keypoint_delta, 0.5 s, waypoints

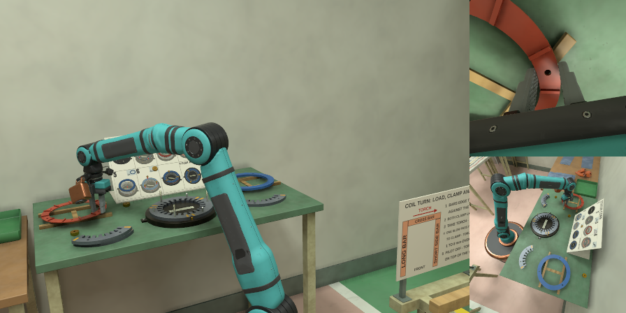R -566 604 1675, 1 100 0, 96 -1 -27, 29. Base. Camera 641, -1 24 97, 100 5 0

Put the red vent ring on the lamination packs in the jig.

R587432471514499511482500490 B499500500
